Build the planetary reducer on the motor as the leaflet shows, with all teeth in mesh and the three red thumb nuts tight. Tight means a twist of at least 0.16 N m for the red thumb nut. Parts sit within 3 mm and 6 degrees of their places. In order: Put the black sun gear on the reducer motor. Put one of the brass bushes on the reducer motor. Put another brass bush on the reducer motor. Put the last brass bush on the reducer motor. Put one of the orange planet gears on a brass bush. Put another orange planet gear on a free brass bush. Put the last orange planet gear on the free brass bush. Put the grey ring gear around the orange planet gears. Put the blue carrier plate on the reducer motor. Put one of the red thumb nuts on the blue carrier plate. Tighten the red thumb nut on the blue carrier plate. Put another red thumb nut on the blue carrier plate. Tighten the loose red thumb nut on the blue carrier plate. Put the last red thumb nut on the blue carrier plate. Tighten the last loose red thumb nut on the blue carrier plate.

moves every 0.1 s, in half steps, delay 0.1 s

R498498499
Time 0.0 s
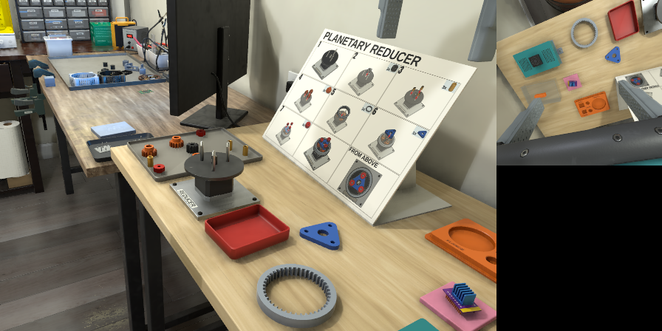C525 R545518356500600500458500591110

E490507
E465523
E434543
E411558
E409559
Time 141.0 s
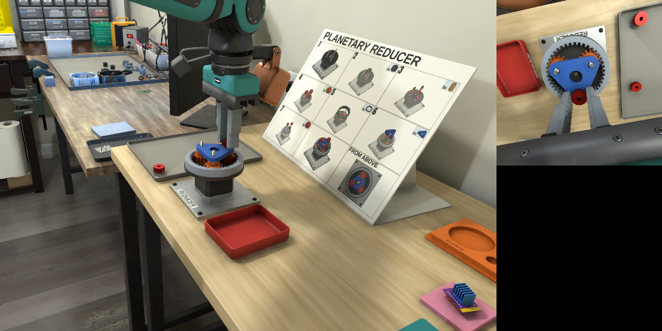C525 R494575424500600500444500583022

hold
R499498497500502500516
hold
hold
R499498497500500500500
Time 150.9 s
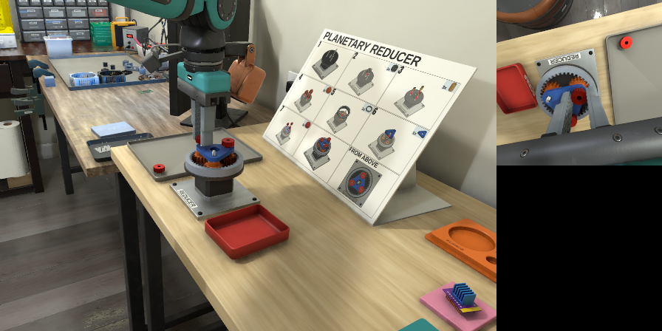C525 R482574424500600500463500593022

R499500498500644500500
R498502496500644500500
R498502496500644500500
R498502499500644500500
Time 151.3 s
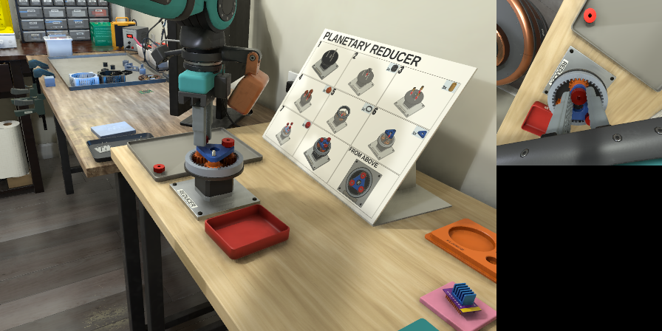C525 R482574424500600500538500592022

R499502498500644500500
R499502498500644500500
R498502499500644500500
R498502499500644500500
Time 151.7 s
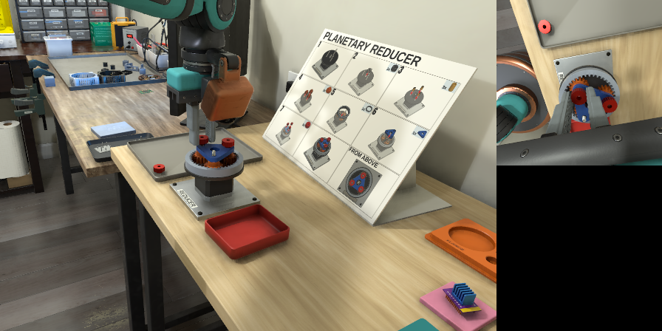C525 R482574423500600500592500540022

R499502497500638500500
R498502498500602500500
R500502498500560500500
R500502498500526500500
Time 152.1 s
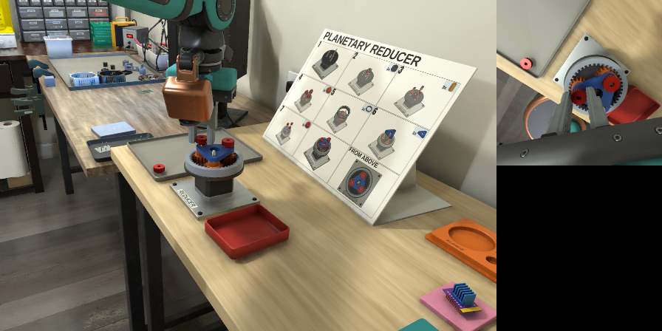C525 R482574423500600500597500475022

hold
hold
hold
R499502498500500500514
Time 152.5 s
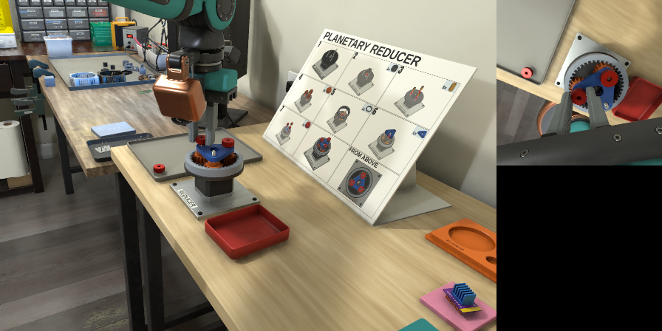C525 R482574423500600500595500468022

R499502498500500500508
hold
hold
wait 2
R499498498500492500500
